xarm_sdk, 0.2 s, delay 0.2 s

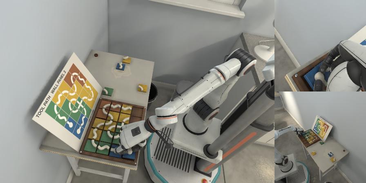R 381 408 37, 4 3 -100, 79 60 5, 9, tips 25 44 154, 25 86 157, 9 64 89, -14 61 79, -31 60 72. Base. Camera 312 756 930, 14 -62 -77, -93 -35 11
arm.set_servo_cartesian([381.0, 408.1, 37.2, 177.1, -0.2, 127.3])
arm.set_gripper_position(59)
arm.move_thumb(24.8, 44.4, 154.2)
arm.move_index(25.4, 86.2, 156.6)
arm.move_middle(8.7, 64.0, 89.5)
arm.move_ring(-14.2, 60.7, 79.2)
arm.move_little(-31.2, 59.7, 72.1)
base.move(0.0, 0.0, 0.0)

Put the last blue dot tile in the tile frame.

arm.set_servo_cartesian([380.6, 408.5, 23.5, 177.4, -0.3, 126.0])
arm.set_gripper_position(0)
arm.move_thumb(25.7, 51.1, 151.6)
arm.move_index(26.5, 79.5, 153.8)
arm.move_middle(8.8, 63.5, 89.7)
arm.move_ring(-14.4, 61.1, 78.7)
arm.move_little(-30.4, 59.3, 72.5)
base.move(0.2, 0.1, 0.0)
